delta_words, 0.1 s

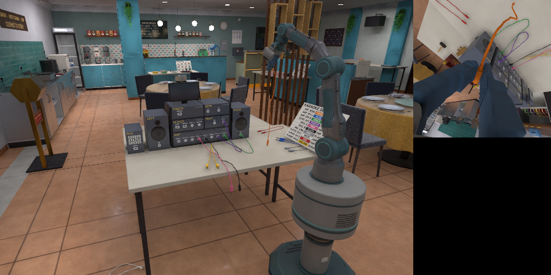R 403 160 1667, -23 90 38, -62 17 -76, 10. Base. Camera 1511, 0 36 93, 100 1 0

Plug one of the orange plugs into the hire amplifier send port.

R up 10 away 1 tipaway 1 cw 1 close 5
